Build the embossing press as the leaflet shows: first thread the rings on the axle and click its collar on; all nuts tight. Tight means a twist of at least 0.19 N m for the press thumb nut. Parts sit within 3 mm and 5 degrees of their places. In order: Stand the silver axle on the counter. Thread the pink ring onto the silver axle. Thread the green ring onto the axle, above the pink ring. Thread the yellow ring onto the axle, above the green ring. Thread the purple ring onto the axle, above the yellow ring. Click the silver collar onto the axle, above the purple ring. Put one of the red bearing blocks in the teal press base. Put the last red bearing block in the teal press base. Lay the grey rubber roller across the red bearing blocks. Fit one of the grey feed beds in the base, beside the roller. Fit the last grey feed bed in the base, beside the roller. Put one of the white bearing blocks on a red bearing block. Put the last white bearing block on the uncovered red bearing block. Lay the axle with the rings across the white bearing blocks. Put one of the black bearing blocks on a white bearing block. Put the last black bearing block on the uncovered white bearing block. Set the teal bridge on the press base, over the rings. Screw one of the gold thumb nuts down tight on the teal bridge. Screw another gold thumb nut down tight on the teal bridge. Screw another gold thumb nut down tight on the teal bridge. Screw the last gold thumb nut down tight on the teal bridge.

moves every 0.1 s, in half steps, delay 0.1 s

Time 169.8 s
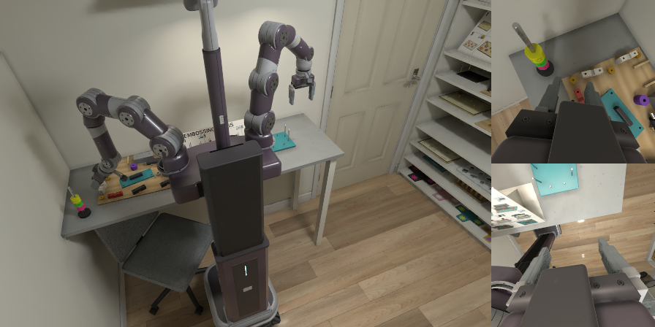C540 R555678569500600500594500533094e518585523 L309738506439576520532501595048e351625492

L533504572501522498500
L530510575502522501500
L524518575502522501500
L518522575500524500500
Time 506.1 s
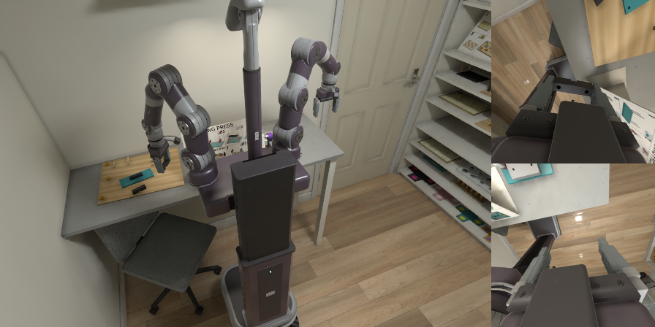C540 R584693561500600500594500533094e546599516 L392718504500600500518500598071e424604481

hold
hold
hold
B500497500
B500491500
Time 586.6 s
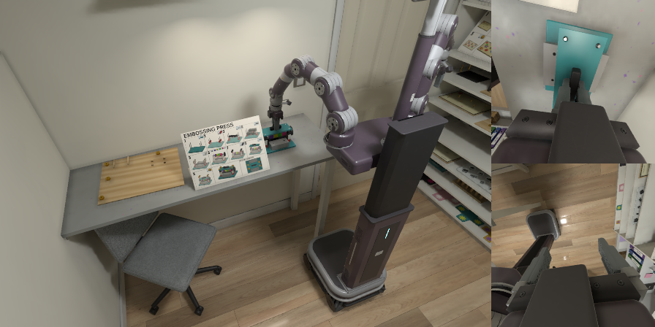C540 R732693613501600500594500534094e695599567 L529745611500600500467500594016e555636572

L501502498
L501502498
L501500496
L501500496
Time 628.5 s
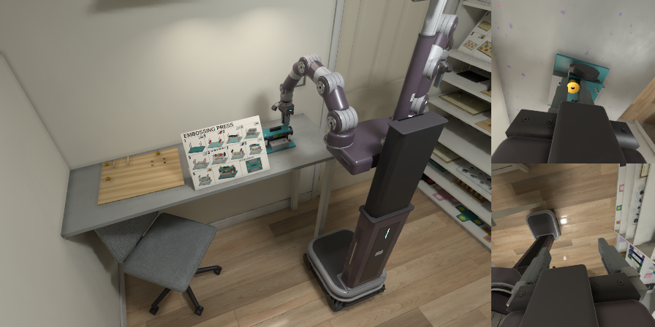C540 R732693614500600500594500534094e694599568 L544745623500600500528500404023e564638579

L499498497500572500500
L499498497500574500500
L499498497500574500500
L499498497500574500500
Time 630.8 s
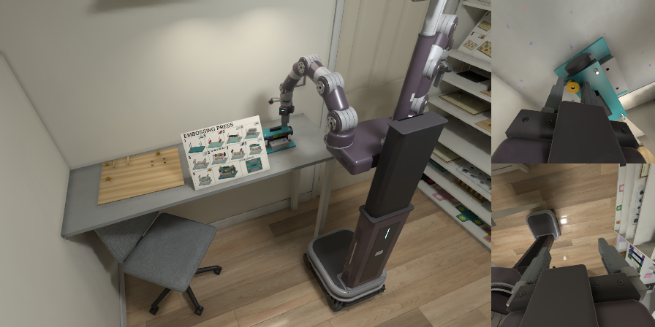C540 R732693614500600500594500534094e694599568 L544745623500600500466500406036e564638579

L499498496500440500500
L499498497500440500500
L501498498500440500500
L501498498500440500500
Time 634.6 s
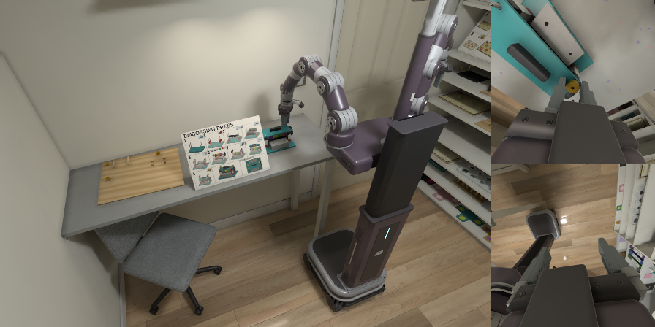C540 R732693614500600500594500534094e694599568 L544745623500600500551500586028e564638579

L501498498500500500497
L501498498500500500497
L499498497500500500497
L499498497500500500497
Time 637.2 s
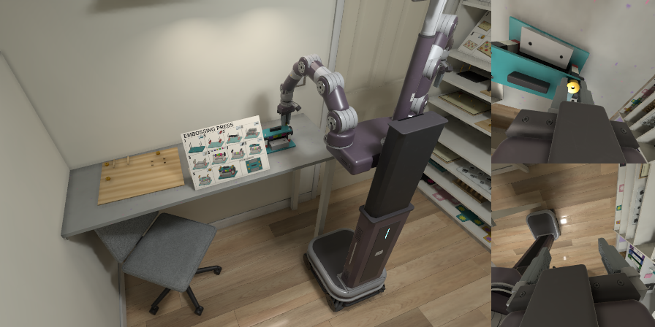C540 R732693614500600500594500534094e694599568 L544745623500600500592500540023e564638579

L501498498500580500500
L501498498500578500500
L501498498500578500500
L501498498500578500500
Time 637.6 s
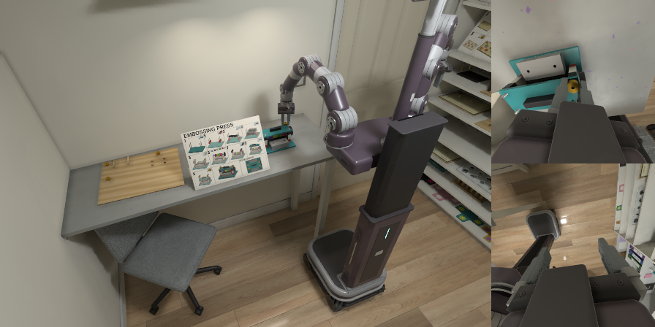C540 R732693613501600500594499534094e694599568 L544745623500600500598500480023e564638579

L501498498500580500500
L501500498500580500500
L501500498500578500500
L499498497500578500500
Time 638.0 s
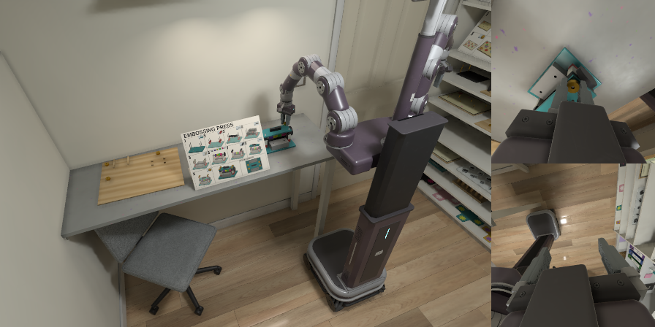C540 R732693613500600500594500534094e694599568 L544745623500600500569500428023e564638579

L499498497500578500500
L499498497500560500500
L499498497500528500500
hold
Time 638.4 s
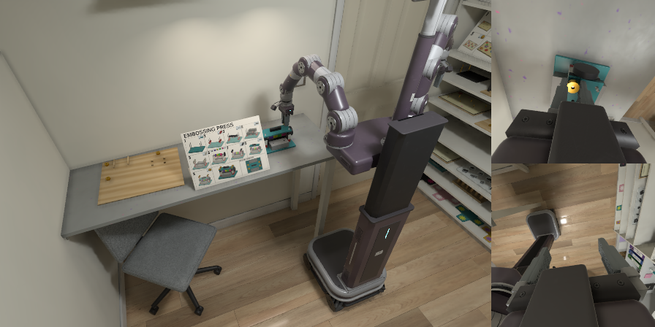C540 R732693614500600500594500534094e694599568 L544745623500600500533500406023e564638579

hold
L501498498500500500513
hold
hold
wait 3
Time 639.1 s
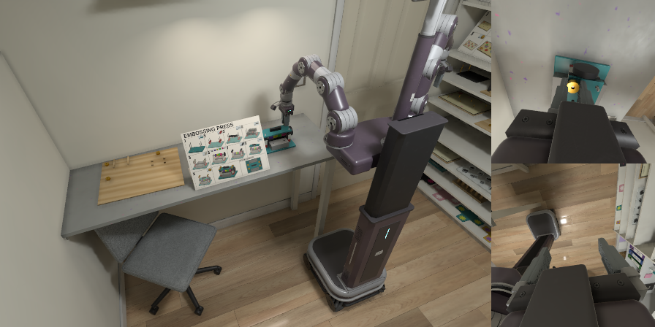C540 R732693614500600500594500534094e694599568 L544745623500600500533500405035e564638579

hold
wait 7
L499500497500500500497
hold
L499498497
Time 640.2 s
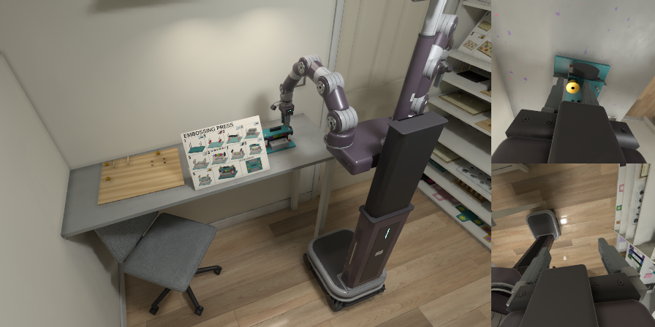C540 R732693614500600500594500534094e694599568 L544746623500600500533500405036e564638579

hold
L501498498500500500497
hold
L499498497500500500497
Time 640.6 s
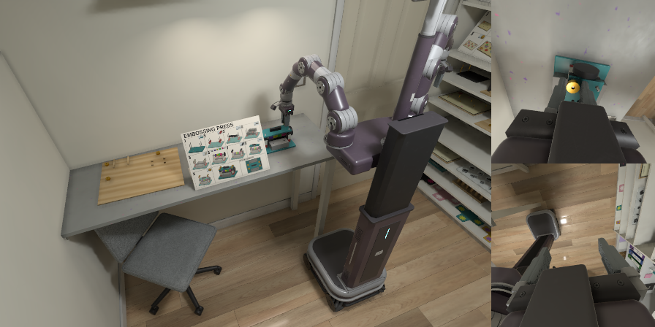C540 R732693614500600500594500534094e694599568 L544746623500600500533500405030e564638579

hold
L499498497502500501497
hold
L501498498500500500497
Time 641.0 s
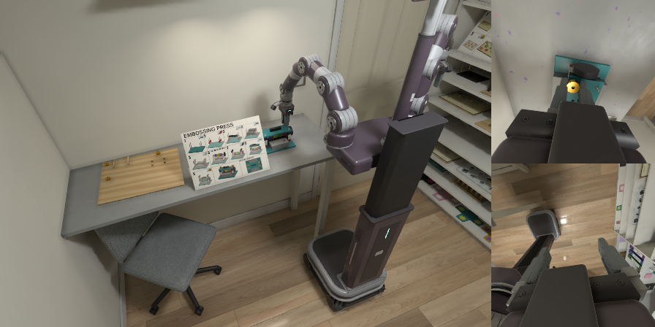C540 R732693614500600500594500534094e694599568 L544745623500600500533500405024e564638579

hold
L501498498500500500497
L501500498500500500497
L501500498500500500497
hold
L501498498500500500497
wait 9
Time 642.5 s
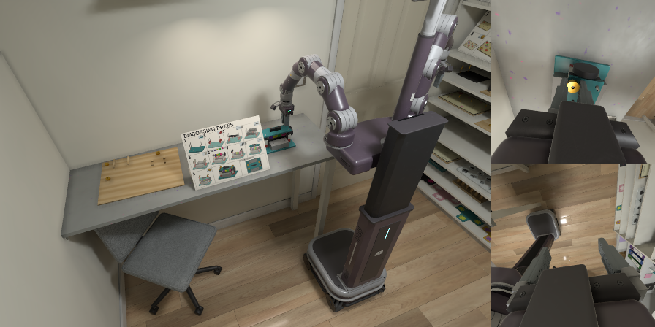C540 R732693613501600500594500534094e694599568 L544745623500600500533500406023e564638579

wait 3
L501498498500506500500
L501498498500520500500
L501498498500528500500
L501498498500530500500
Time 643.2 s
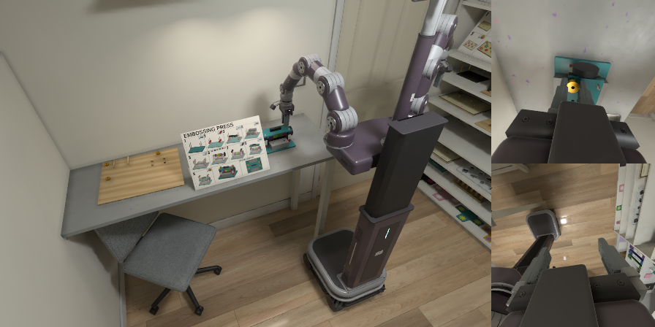C540 R732693614501600500594500534094e694599568 L544745623500600500521500402023e564638579

L501498498500530500500
L499498497500530500500
L499498497500530500500
L501498498500530500500
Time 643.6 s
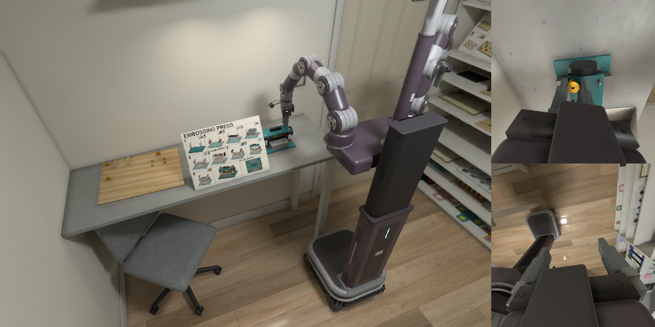C540 R732693614500600500594500534094e694599568 L544745623500600500498500400023e564638579

L501498498500530500500
L501498498500530500500
L499498497500530500500
L499498496500530500500
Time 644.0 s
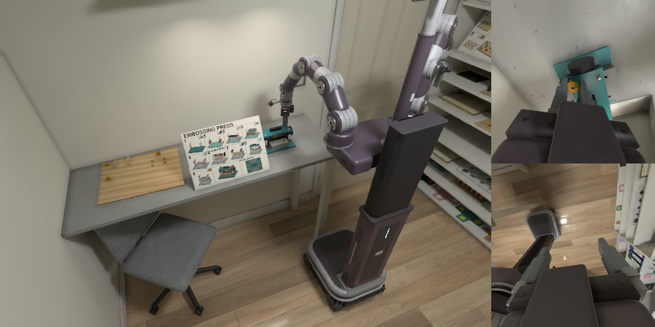C540 R732693614500600500594500534094e694599568 L544745623500600500474500403023e564638579

L499498496500530500500
L499498496500530500500
L499498496500530500500
L499498496500522500500
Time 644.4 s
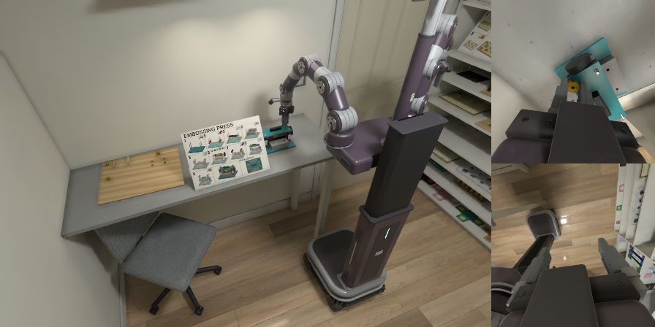C540 R732693614500600500594500534094e694599568 L544745623500600500453500412023e564638579

L499498496500510500500
hold
hold
L499498497500500500513
hold
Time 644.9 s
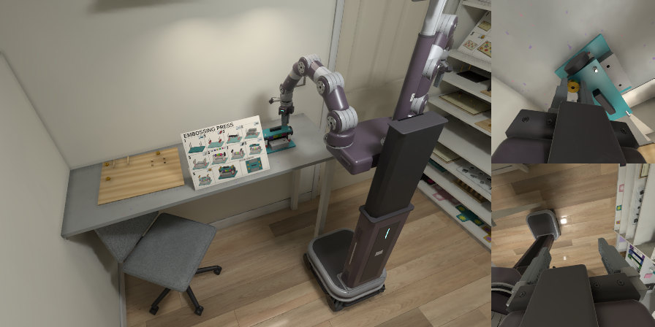C540 R732693614500600500594500534094e694599567 L544745623500600500449500414023e564638579

hold
hold
hold
hold
hold
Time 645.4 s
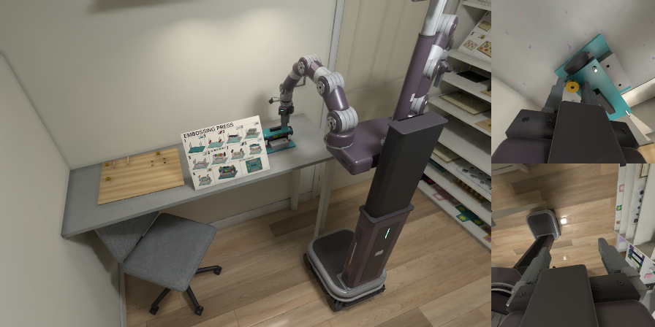C540 R732693614500600500594500534094e694599568 L544745623500600500449500414036e564638579

hold
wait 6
L501498496500486500500
L501498496500462500500
L501498498500444500500
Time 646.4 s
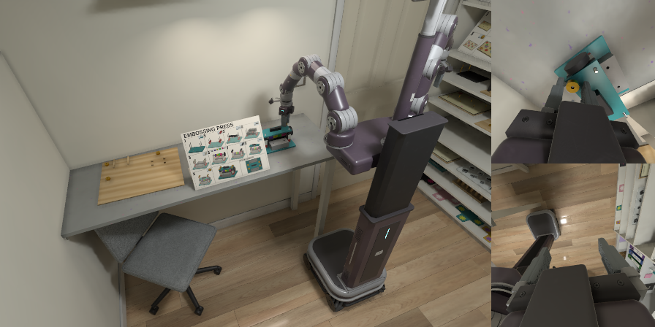C540 R732693614500600500594500534094e694599568 L544745623500600500461500408036e564638579

L501498498500440500500
L501500498500440500500
L499500497500440500500
L499498497500440500500
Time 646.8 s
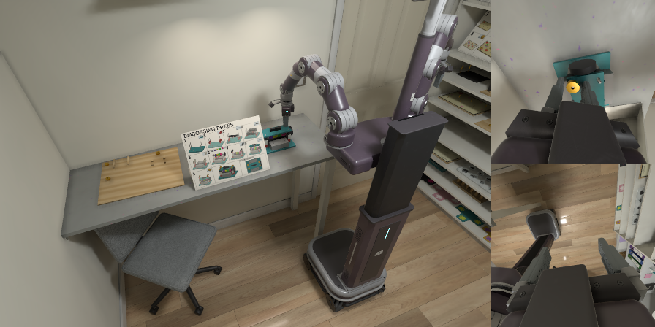C540 R732693614500600500594500534094e694599568 L544746623500600500506500400036e564638579

L501498498500440500500
L501498498500440500500
L499498497500440500500
L499498497500440500500
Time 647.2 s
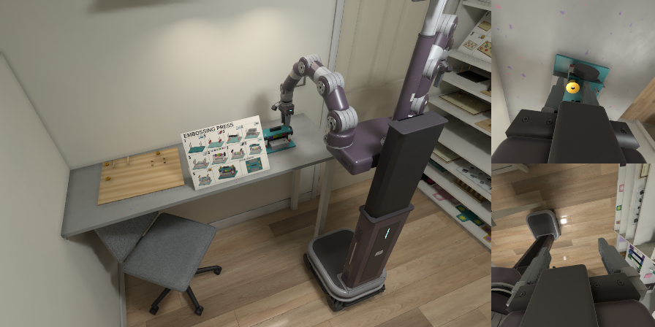C540 R732693614500600500594500534094e694599568 L544745623500600500551500414036e564638579

L501498498500440500500
L501498496500440500500
L499498496500440500500
L499500497500440500500
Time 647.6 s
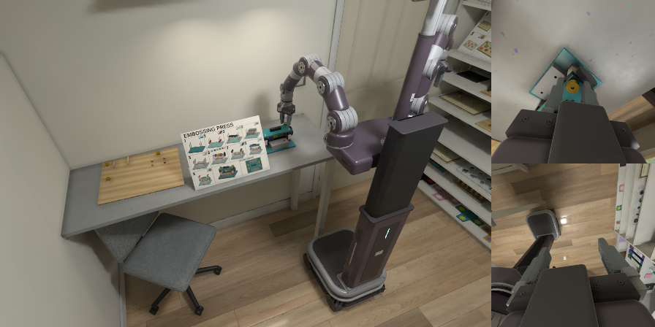C540 R732693614500600500594500534094e694599568 L544745623500600500584500446036e564638579

L499500497500440500500
L499498497500440500500
L501498498500440500500
L501498498501440498500
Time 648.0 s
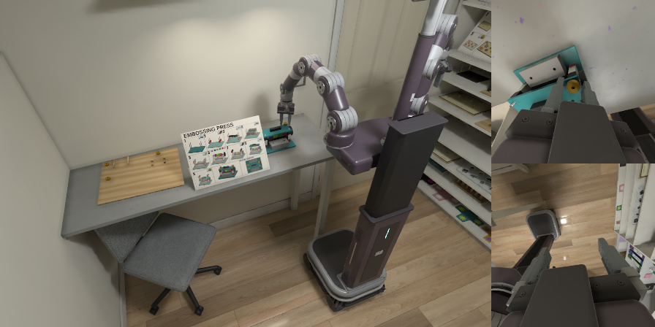C540 R732693614500600500594500534094e694599568 L544745623500600500599500489036e564638579

L499498497501440498500
L499498497500440500500
L499498497500440500500
L501498498500440500500
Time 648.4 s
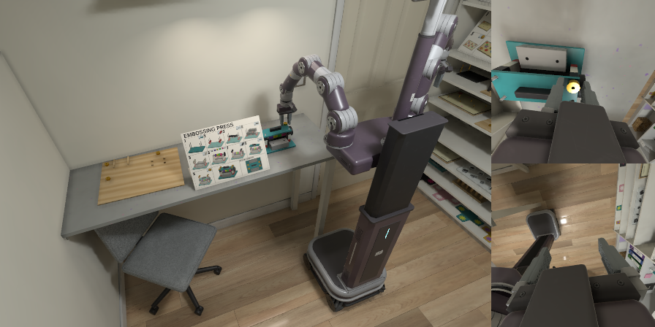C540 R732693614500600500594500534094e694599568 L544745623500600500594500535036e564638579

L501498498500440500500
L501500496500440500500
L499500496500440500500
L499498497500440500500
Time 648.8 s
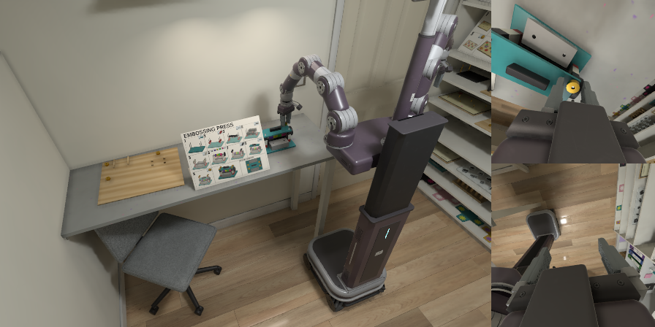C540 R732693614500600500594500534094e694599568 L544746623500600500568500573036e564638579

L501498498500454500500
L501498498500478500500
hold
hold
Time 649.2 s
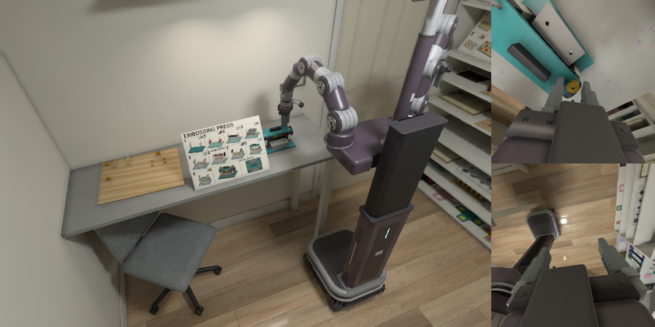C540 R732693614500600500594500534094e694599568 L544745623500600499551500586036e564638579

hold
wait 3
L499498497500500500497
hold
L501500498500500500497
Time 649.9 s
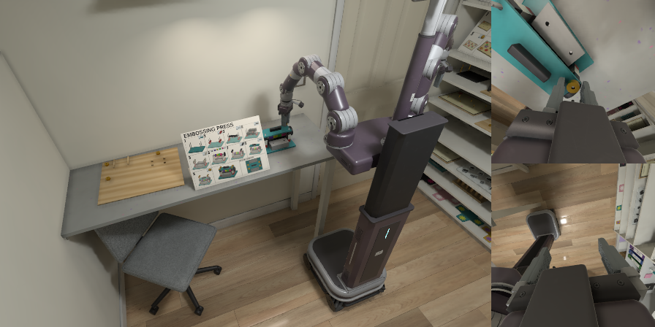C540 R732693614500600500594500534094e694599568 L544745623500600499551500586033e564638579

L501500498
L499498497502500501497
hold
L501498498501500498497
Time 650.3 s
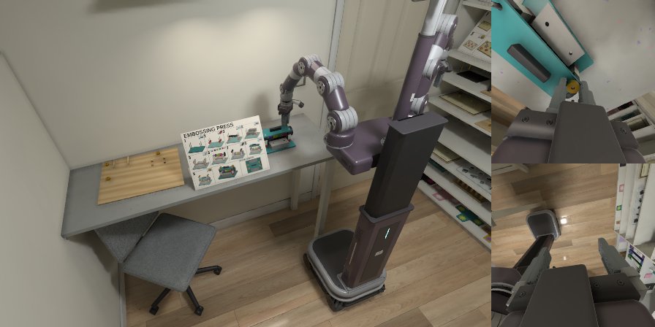C540 R732693614500600500594500534094e694599568 L544745623500600500551500586027e564638579

L501498498
L499498497500500500497
hold
L499498497500500500497
L499498497500500500497
L499498497500500500497
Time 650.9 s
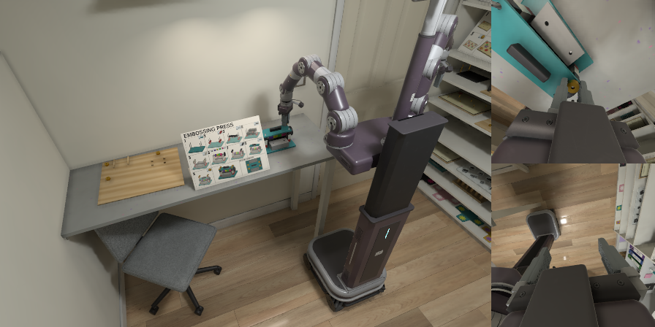C540 R732693614500600500594500534094e694599568 L544745623501600500551500586023e564638579

hold
L499498497500500500497
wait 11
L499498497500518500500
L499498497500550500500
L499498497500572500500
L499498497502578501500
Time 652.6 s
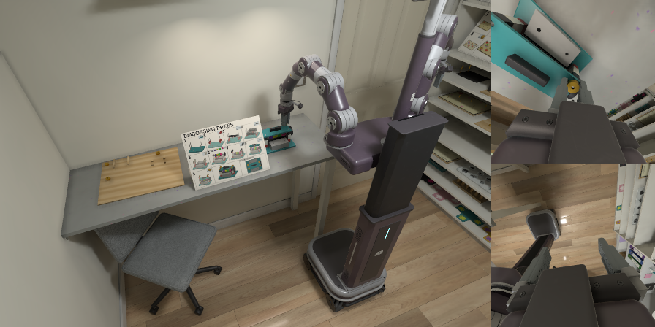C540 R732693614500600500594500534094e694599568 L544745623501600500576500565023e564638579

L499498497502578501500
L499498497500578500500
L499498497500576500500
L499498497500578500500
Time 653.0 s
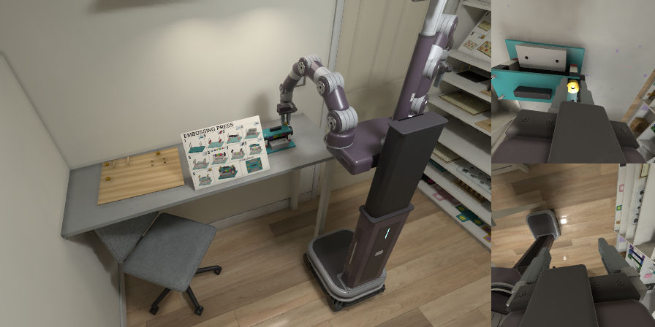C540 R732693614500600500594500534094e694599568 L544745623501600500599499511023e564638579

L499498497500578500500
L499498497502578501500
L499498497502578501500
L499498497500578500500
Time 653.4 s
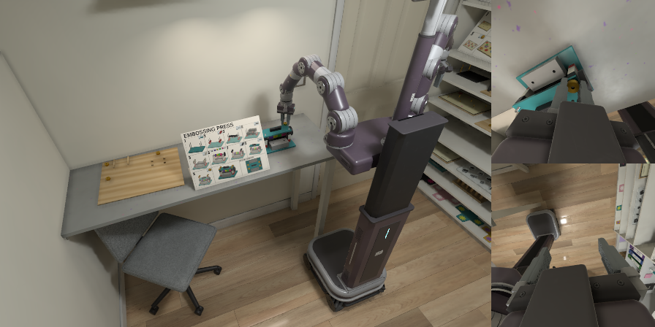C540 R732693614500600500594500534094e694599568 L544745623500600500588500453023e564638579

L499498497500578500500
L499498497502578501500
L501498498502576501500
L501498498502576501500
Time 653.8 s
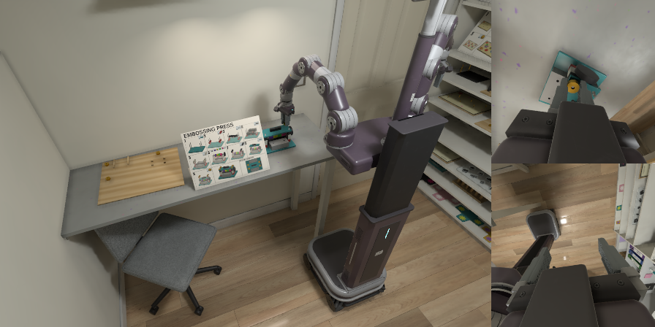C540 R732693614500600500594500534094e694599568 L544746623500600500547500412023e564638579

L501500498502578501500
L499500497502578501500
L499500497500578500500
L501500498500578500500
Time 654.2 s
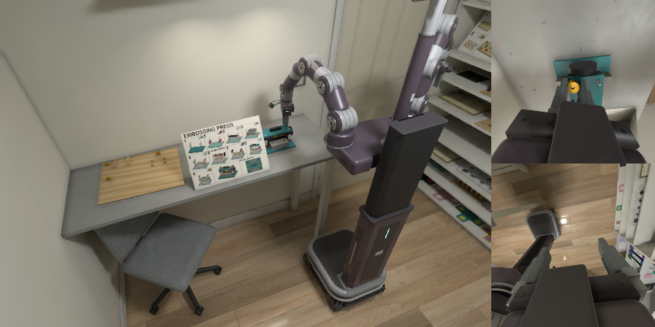C540 R732693613500600500594500534094e694599568 L544746623501600500489500401023e564638579

L501498498502578501500
L501498498502560501500
L501498498502528501500
hold
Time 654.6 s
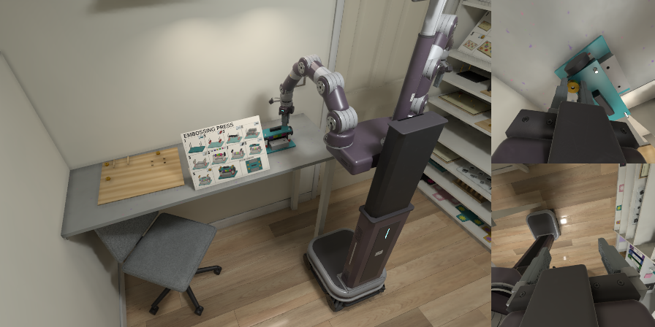C540 R732693614501600500594500534094e694599568 L544746623500600500449500414023e564638578

hold
L501498498500500500513
hold
hold
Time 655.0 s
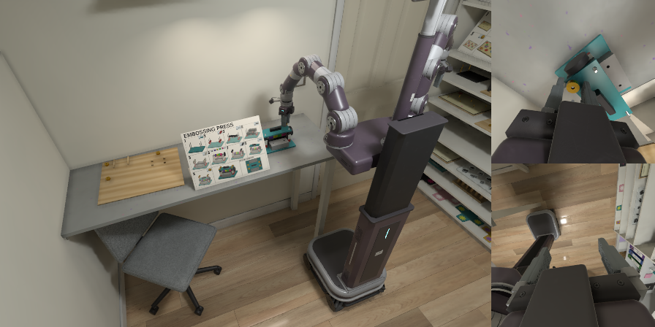C540 R732693614500600500594500534094e694599568 L544746623500600500448500414036e564638578

hold
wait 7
L499498497500486500500
L499498497500462500500
L499498497500444500500
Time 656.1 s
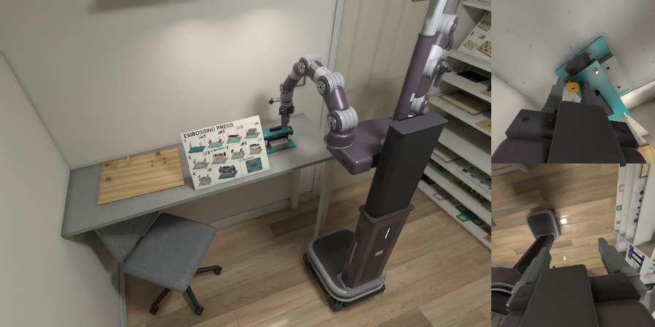C540 R732693614500600500594500534094e694599568 L544745623500600500461500408036e564638578

L499500496500440500500
L499500496500440500500
L499498497500440500500
L501498498500440500500
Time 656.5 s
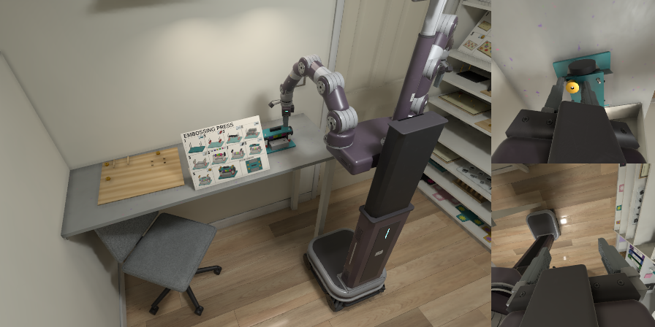C540 R732693614500600500594500534094e694599568 L544746623500600500506500400036e564638578

L501498498500440500500
L501498498500440500500
L499498497500440500500
L499498497500440500500
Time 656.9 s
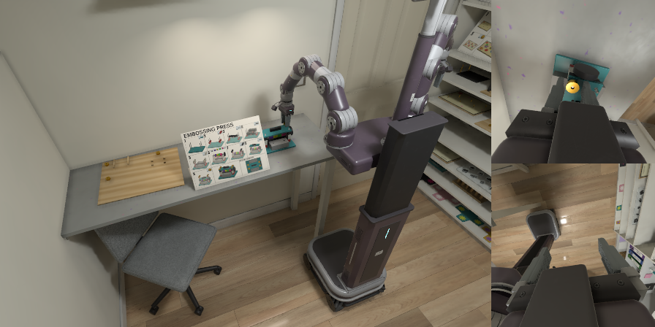C540 R732693614500600500594500534094e694599568 L544746623500600500550500414036e564638578

L499498497500440500500
L501498498500440500500
L501498498500440500500
L499500497500440500500
